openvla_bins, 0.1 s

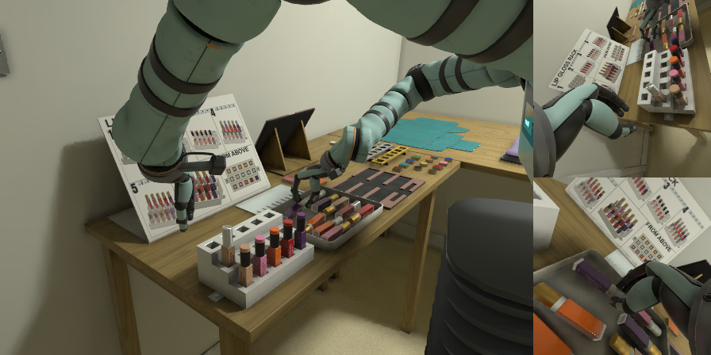R 93 63 986, -10 92 37, -80 -30 51, 13, tips 13 28 103, 17 53 104, 3 54 105. L -130 66 626, 1 93 37, 6 37 -93, 21, tips 13 -22 104, 18 -56 105, 4 -56 105. Base. Camera 466, 0 -93 -37

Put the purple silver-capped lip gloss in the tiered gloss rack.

126 124 127 139 120 126 0 128 128 128 128 128 128 128 128 128 128 128 128 128 128 128 68 128 128 128 128 128 128 128 128 128 128 128 128
